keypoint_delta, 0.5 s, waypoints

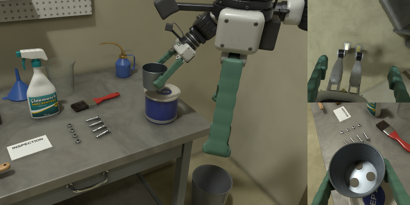R 22 437 915, -68 72 -17, -24 0 97, 89. L 108 228 346, 0 100 0, 26 0 96, 124. Camera 627, 2 51 86, 100 -4 0

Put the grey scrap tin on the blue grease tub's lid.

R539518539497501509502501491 L500500500
